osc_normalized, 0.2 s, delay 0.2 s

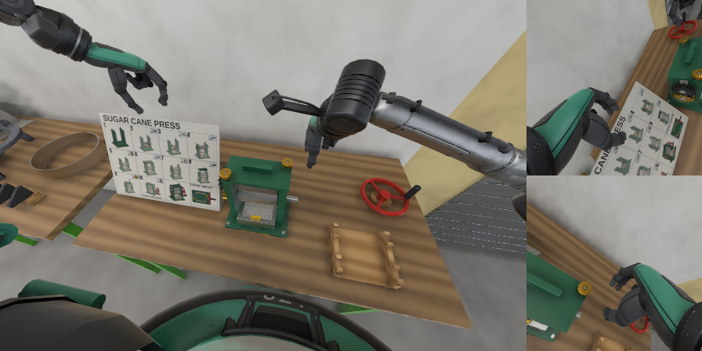R 423 -44 275, 0 1 -100, 100 -3 0, 42, tips 15 18 124, 24 75 125, 6 75 125, -10 40 66, -22 39 60. L 461 369 351, 1 -3 -100, -80 60 -3, 43, tips 16 -18 125, 24 -76 125, 7 -76 125, -10 -41 66, -21 -39 59. Base. Head 10 48. Camera 94 14 575, 63 12 -77, 17 -98 -1

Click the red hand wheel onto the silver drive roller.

[0.083, -0.265, -0.001, 0.010, -0.004, -0.181, 0.12, 0.000, 0.000, 0.000, 0.000, 0.000, 0.000, 0.000, 0.000, 0.000, 0.000, 0.000, 0.000, 0.000, 0.000, 0.000, 0.000, 0.000, 0.000, 0.000, 0.000, 0.000, 0.11, 0.000, 0.000, 0.000, 0.000, 0.000, 0.000, 0.000, 0.000, 0.000, 0.000, 0.000, 0.000, 0.000, 0.000, 0.000, 0.000, 0.000, 0.000, 0.000, 0.000]
